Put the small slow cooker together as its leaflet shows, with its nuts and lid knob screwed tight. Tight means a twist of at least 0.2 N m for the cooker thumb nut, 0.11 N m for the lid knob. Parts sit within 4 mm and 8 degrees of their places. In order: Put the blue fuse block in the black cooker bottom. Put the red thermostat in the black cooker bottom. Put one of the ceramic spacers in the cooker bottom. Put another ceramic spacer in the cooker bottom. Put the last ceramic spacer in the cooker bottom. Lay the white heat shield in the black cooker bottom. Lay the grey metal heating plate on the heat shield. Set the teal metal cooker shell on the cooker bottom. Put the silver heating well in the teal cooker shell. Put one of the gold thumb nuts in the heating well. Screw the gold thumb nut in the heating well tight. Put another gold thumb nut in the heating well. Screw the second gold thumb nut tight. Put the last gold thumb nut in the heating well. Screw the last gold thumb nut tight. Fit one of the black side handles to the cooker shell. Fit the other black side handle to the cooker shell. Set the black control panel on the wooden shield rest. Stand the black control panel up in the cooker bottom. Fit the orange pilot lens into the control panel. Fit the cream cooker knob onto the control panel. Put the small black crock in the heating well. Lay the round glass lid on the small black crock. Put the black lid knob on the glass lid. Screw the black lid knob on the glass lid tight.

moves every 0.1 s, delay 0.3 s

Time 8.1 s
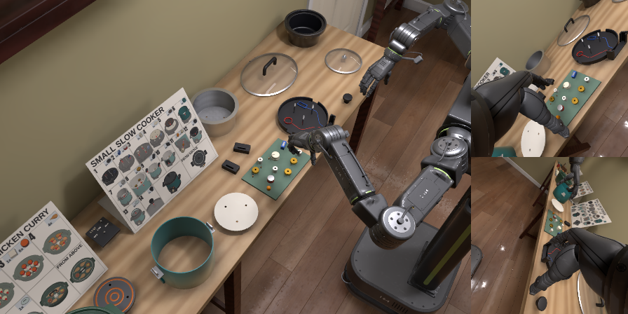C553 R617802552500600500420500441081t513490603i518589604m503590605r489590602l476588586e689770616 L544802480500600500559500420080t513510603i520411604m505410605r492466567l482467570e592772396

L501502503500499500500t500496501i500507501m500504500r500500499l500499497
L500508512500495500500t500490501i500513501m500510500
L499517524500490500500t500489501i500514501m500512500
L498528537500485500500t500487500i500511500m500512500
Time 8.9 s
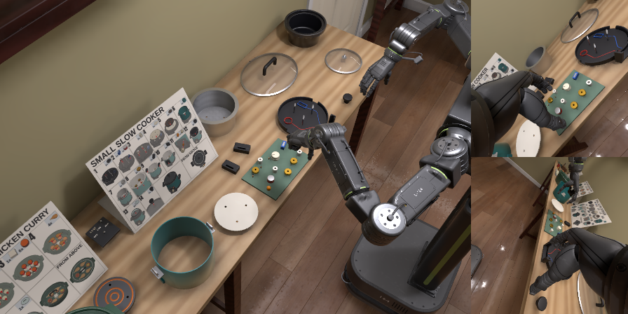C553 R617802552500600500420500441081t513490603i518589604m503590605r489590602l476588586e689770616 L543809490501600500570499428054t513495604i520429606m505426605r492466555l482467550e585777403

L496540559500478501500t500497500i500504500m500505500e472515563
L497541557500478501500t500497500m500504500e475504564
L497541549500480502500t500497499i500504499m500503499e481501557
L498538534500486502500t500499500i500501500m500501500e488501543
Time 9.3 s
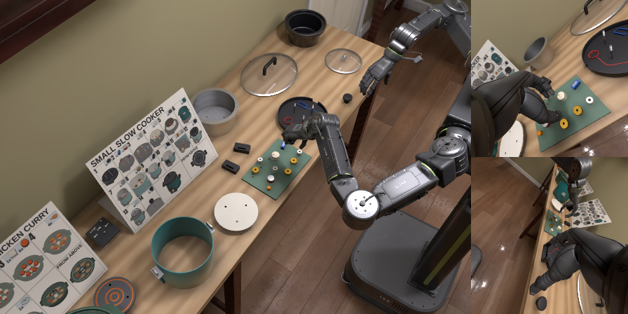C553 R616802552500600500420500441081t513490603i518589604m503590605r489590602l476588586e689770616 L541824511502600500586498449032t513483605i520439606m505438605r492466555l482467550e575785421

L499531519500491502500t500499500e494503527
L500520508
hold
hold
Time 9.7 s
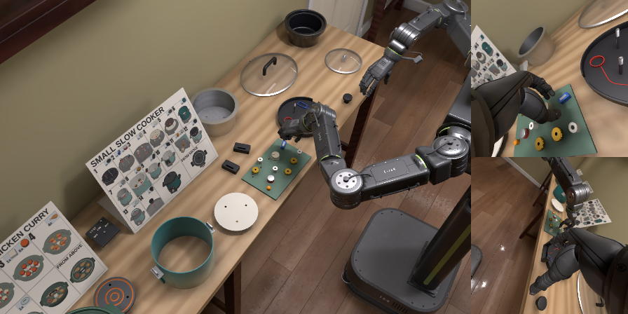C553 R617802553500600500420500441081t513490603i518589604m503590605r489590602l476588586e689770616 L540835521501600500593499462028t513481604i520441605m505440605r492466555l482467550e570786436

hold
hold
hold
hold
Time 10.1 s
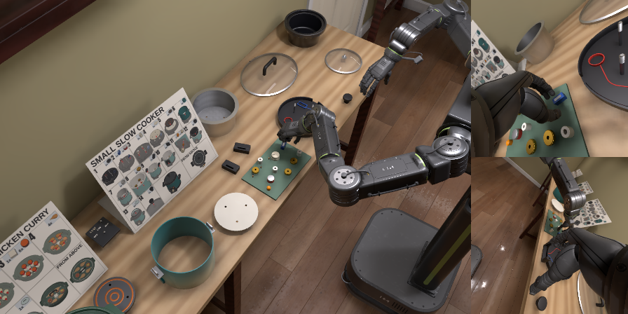C553 R617802552500600500420500441081t513490603i518589604m503590605r489590602l476588586e689770616 L540837522500600500593500464028t513481604i520441606m505440605r492466555l482467550e570786438

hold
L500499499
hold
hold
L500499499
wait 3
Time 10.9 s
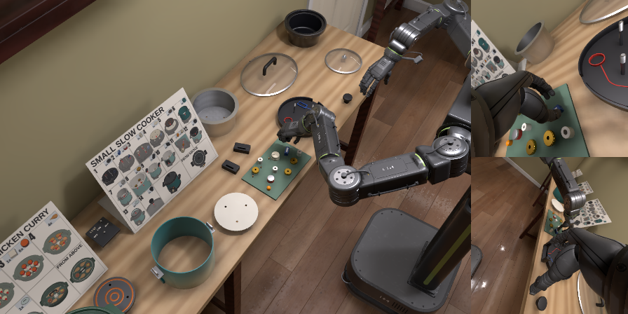C553 R617802553500600500420500441081t513490603i518589604m503590605r489590602l476588586e689770616 L540837522500600500593500464028t513481604i520441606m505440605r492466555l482467550e570786437

L505494490500496500500e500493494
L508491481500493500500e501488486
L508495478500492500500e501487486
L507502481500493500500e501490489
L505505489
hold
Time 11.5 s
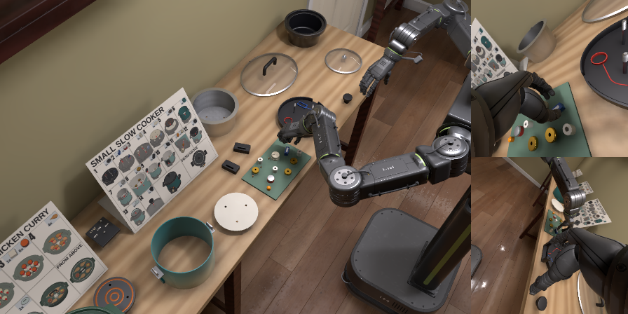C553 R617802553500600500420500441081t513490603i518589604m503590605r489590602l476588586e689770616 L541836519500600500595500468028t513481604i520441606m505440605r492466555l482467550e570783434

hold
L501500499
hold
hold
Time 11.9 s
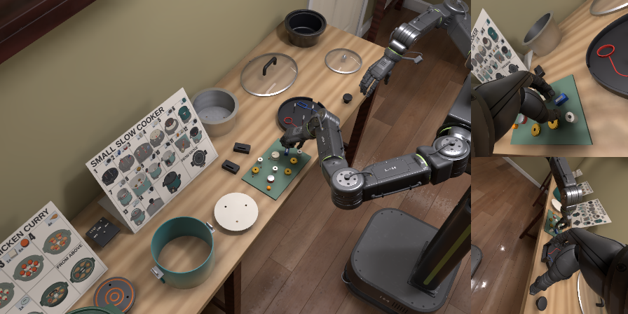C553 R617802553500600500420500441081t513490603i518589604m503590605r489590602l476588586e689770616 L542837515500600500596500472028t513481604i520441606m505440605r492466555l482467550e571782433

L494505503
L488510506500499500500
L487516507
L490518506501499500500
L495518503
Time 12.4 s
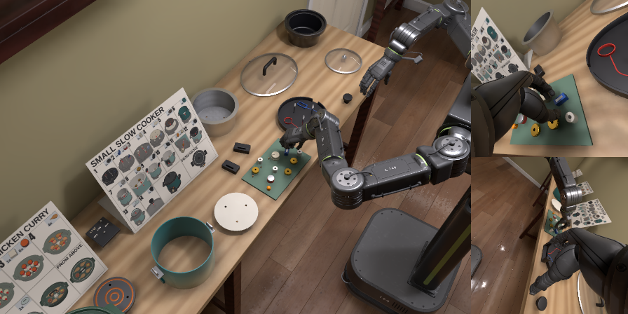C553 R617802552500600500420500441081t513490603i518589604m503590605r489590602l476588586e689770616 L541838516500600500596500473028t513481604i520441606m505440605r492466555l482467550e570783434

L498515501
L500511500
hold
hold
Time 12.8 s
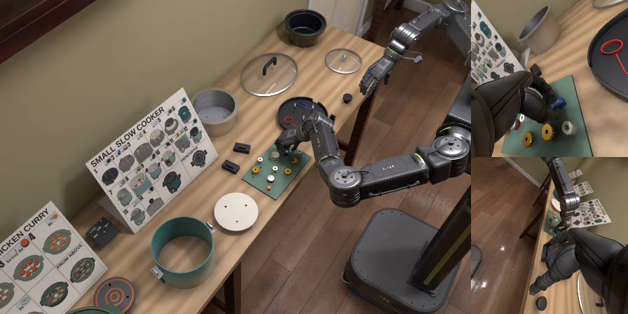C553 R617802553500600500420500441081t513490603i518589604m503590605r489590602l476588586e689770616 L538844517500600500596500473028t513481604i520441606m505440605r492466555l482467550e570785436

hold
hold
Lt500497500i500504500m500503500
Lt500495500i500506500m500505500
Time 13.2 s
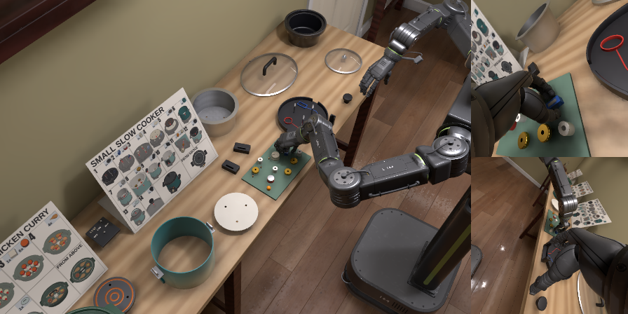C553 R617802553500600500420500441081t513490603i518589604m503590605r489590602l476588586e689770616 L538846517500600501596500473028t513481604i520441606m505440605r492466555l482467550e570786436

Li500506500m500505500
Lt500496500i500506500m500505500
Lt500496500i500506500m500505500
Lt500496500i500506500m500505500
Lt500496500i500507500m500505500
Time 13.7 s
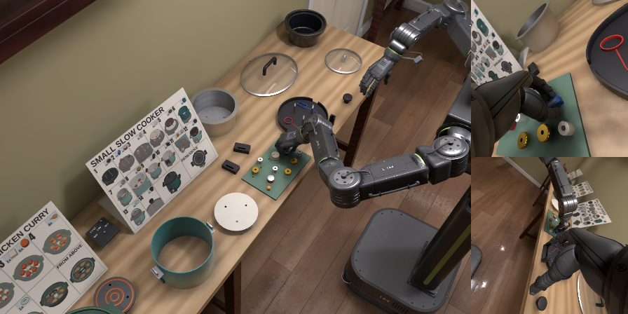C553 R617802553500600500420500441081t513490603i518589604m503590605r489590602l476588586e689770616 L538846517500600501596500473018t513476604i520447606m505445605r492466555l482467550e570786436

Lt500501500i500501499m500505500
Lt500496499i499504498m500502499
Lt501488496i499506497m500504497r500500498l500500498
Lt502480493i498509497m499505496
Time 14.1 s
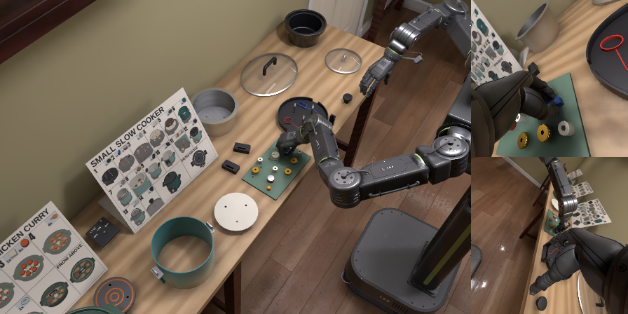C553 R617802553500600500420500441081t513490603i518589604m503590605r489590602l476588586e689770616 L538846517500600501596500473011t513475605i520452607m505450606r492466555l482467550e570786436

Lt502480493i498510497m499507497r500500497l501500498
Lm499507497l501499498
Li498511496r500500498
L501499499r500500498l500500498
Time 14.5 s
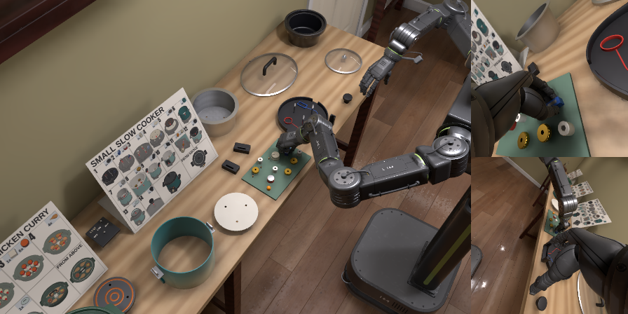C553 R617802553500600500420500441081t513490603i518589604m503590605r489590602l476588586e689770616 L538846517500600501596500473009t512473604i520452606m505450605r492466554l482467549e570786436

L501497499r500500498l500500498
L502487501500502500500
L503476504500505500500r500500498l500500498
L506471509500512500500
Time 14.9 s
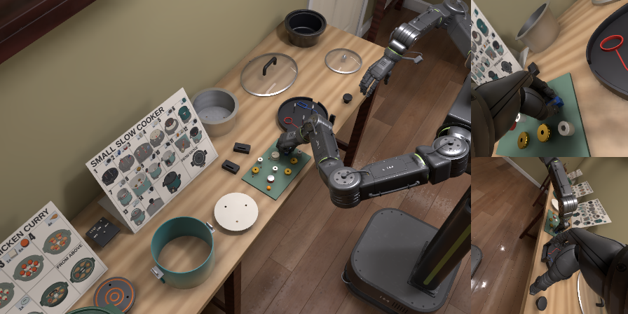C553 R617802553500600500420500441081t513490603i518589604m503590605r489590602l476588586e689770616 L538846517500600501596500473009t512473604i520452606m505450605r492466551l482467546e570786436

L510471515500518500500e497484502
L513475520500523500500r500499498l500499499e497486504
L514477523500525500500
L515478524500525500500
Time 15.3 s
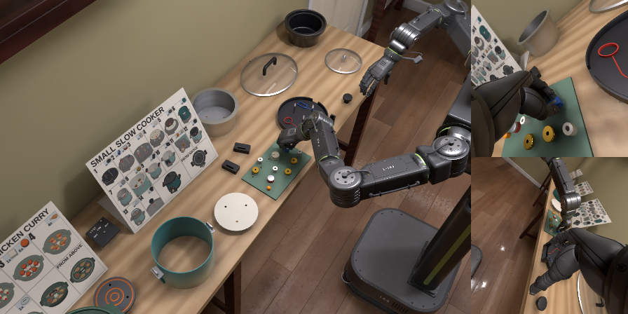C553 R617802553500600500420500441081t513490603i518589604m503590605r489590602l476588586e689770616 L539839519500600501594500466009t512473604i520452606m505450605r492466549l482467544e570783436

L515478524500525500500
L516478523500525500500t503482494r499499499l500499499
L515478522501525500500
L512481518501521500500
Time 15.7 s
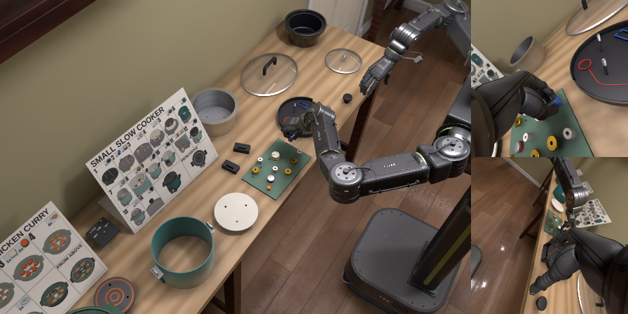C553 R617802553500600500420500441081t513490603i518589604m503590605r489590602l476588586e689770616 L543832526500600500582500443009t512473604i520452606m505450605r492465548l482466544e569779437

L508486513501516500500
L505491507500510500500
hold
L502498501
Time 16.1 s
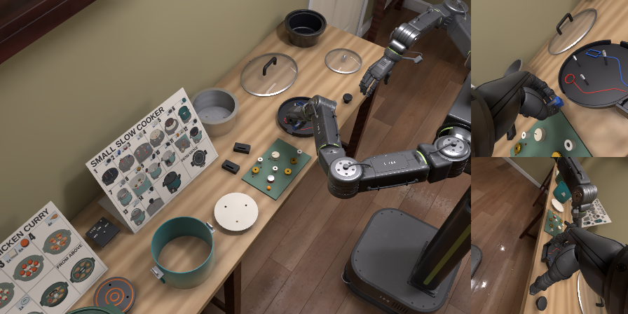C553 R617802553500600500420500441081t513490603i518589604m503590605r489590602l476588586e689770616 L547826533500600500565500424009t512473604i520452606m505450605r491465547l482465543e568777440

hold
hold
hold
B501500500
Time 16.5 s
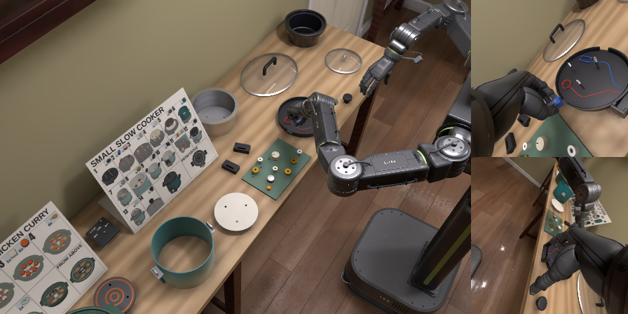C553 R617802553500600500420500441081t513490603i518589604m503590605r489590602l476588586e689770616 L548824534500600500560500420009t512473604i520452606m505450605r491465547l481465543e568777440

B508502496
B520505491
R498501501 B529507487
L496503501500500499500 B531507487
B523505490
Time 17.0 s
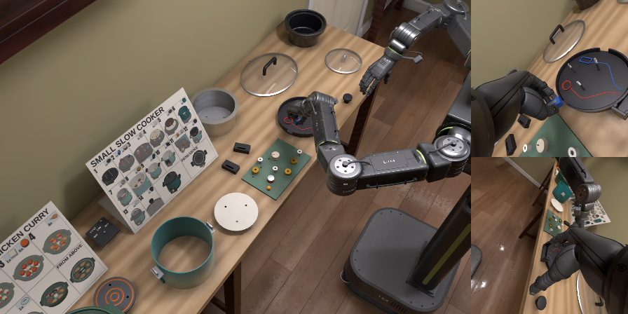C553 R615801554499600500419500442081t513490603i518589604m503590605r489590602l476588586e687770617 L546824537500600500559500419009t512473604i520452606m505450605r491465547l482465543e564777443

hold
hold
hold
hold
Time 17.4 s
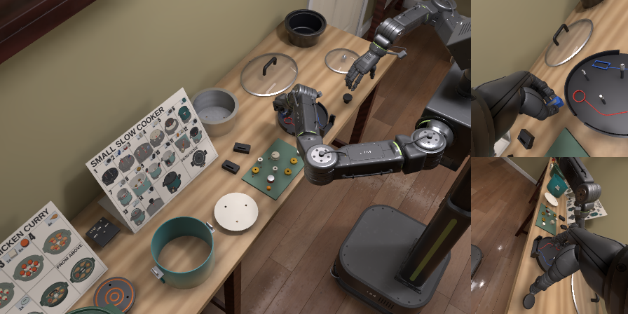C553 R605803561501600500417501444081t513490603i518589604m503590605r489590602l476588586e682770621 L535826546501600500557499418009t512473604i520452606m505450605r491465547l481465543e554777449

hold
hold
hold
hold
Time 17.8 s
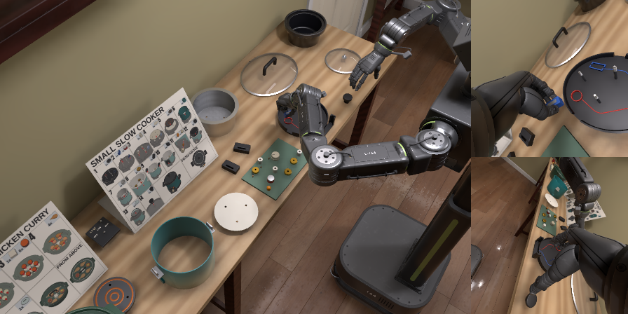C553 R607802560500600500417500444081t513490603i518589604m503590605r489590602l476588586e682770621 L538824544501600500557500418009t512473604i520452606m505450605r491465547l481465543e554777450

L507500504500505500500
L509502511500510500500
L511504517500517500500
L512503519500521500500
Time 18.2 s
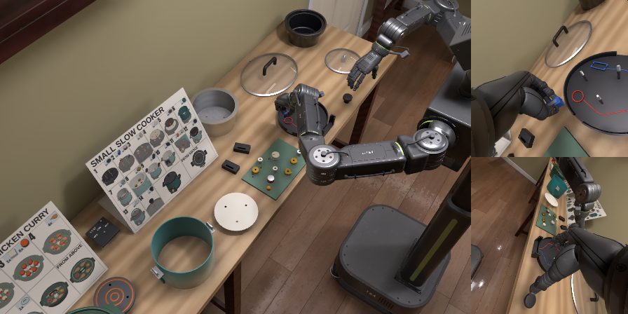C553 R607802560500600500417500444081t513490603i518589604m503590605r489590602l476588586e682770621 L538824545501600500556500417009t512473604i520452606m505450605r491465547l481465543e554777450

L512501517501524500500
L512498515501525500500
L510497513501526500500
L510496513501526500500
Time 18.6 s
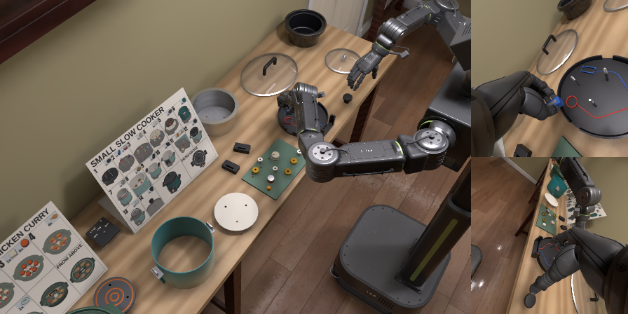C553 R607802560500600500417500444081t513490603i518589604m503590605r489590602l476588586e682770621 L541826550501600499538499407009t512473604i520452606m505450605r491465547l481465543e554778454

L509496512501526500500
L509496512501526500500
L509496512500526501500
L509497513500526501500i498512495r500499500
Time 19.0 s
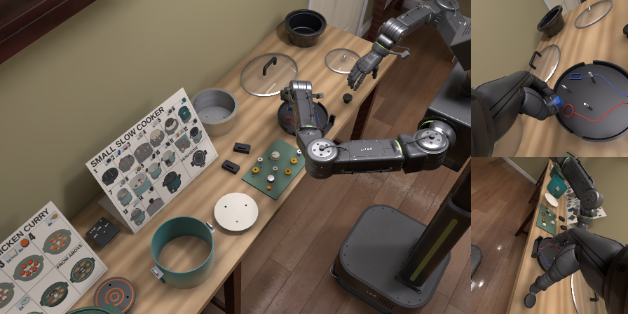C553 R607802560500600500417500444081t513490603i518589604m503590605r489590602l476588586e682770621 L544825555501600500510500401009t512473604i520452606m505450605r491465547l481465543e554779458

L511499515500526501500e502503525
L513502518501526500500
L516506522501526500500
L519511525501526500500
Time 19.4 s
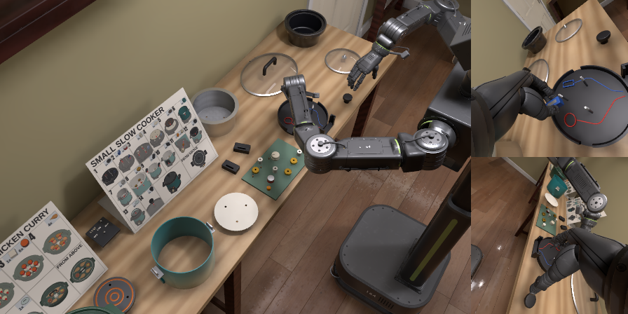C553 R607802560500600500417500444081t513490603i518589604m503590605r489590602l476588586e682770621 L547824559500600499482499402009t512473604i521453606m505450605r491464547l482465543e554780464

L522521531500525500500
L524529534500522500500
L521533529500517500500
L517531521501511501500
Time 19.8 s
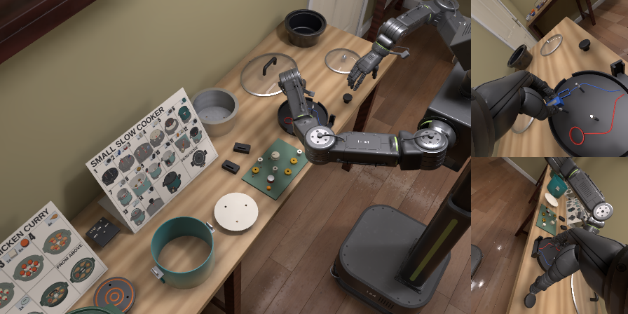C553 R607802560500600500417500444081t513490603i518589604m503590605r489590602l476588586e682770621 L552828567500600500455500411009t512473604i521453606m505450605r491464547l482465543e556783475

L510522511501506501500
Lt504482493
hold
hold
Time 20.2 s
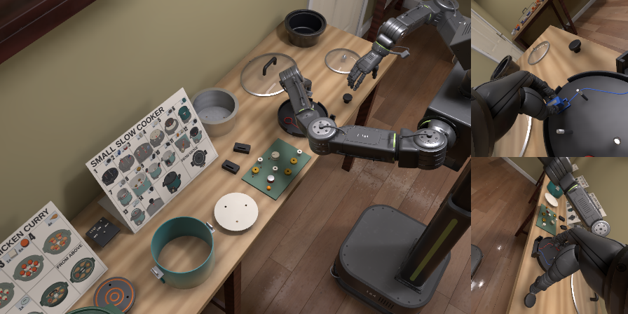C553 R607802560500600500417500444081t513490603i518589604m503590605r489590602l476588586e682770621 L557838575500600500441500419009t512473604i521453606m505450605r491464547l482465543e560789486

hold
L500500500500497500500
L500500500500495499500
L499502501499491498500
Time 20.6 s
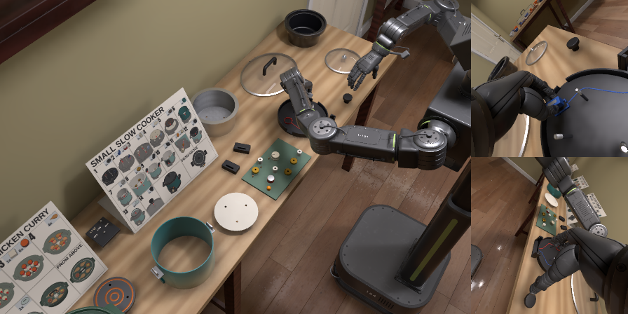C553 R607802560500600500417500444081t513490603i518589604m503590605r489590602l476588586e682770621 L557839575500600500441500419009t513473604i521453606m505451605r491464547l482465543e561789487

L499503501499489498500
L500507500499491498500e500500500
L500510500
L501509499
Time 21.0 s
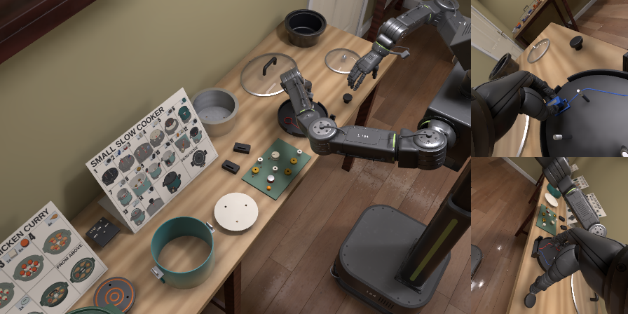C553 R607802560500600500417500444081t513490603i518589604m503590605r489590602l476588586e682770621 L557839576502600499447500415009t513473604i521453606m505451605r491464547l482465543e561790486

L501506499500499500500
hold
hold
hold
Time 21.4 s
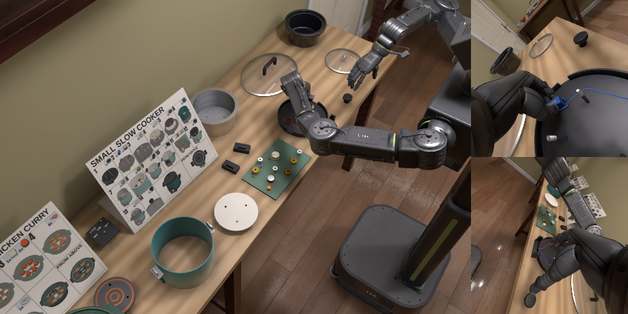C553 R607802560500600500417500444081t513490603i518589604m503590605r489590602l476588586e682770621 L557842576503600499451500413009t513473604i521453606m505451605r491464547l482465543e561790486

hold
L501501499501500500500
L500502499t504482494i496512495
L500504498501500499500
L501505498
R500500499 L500506498
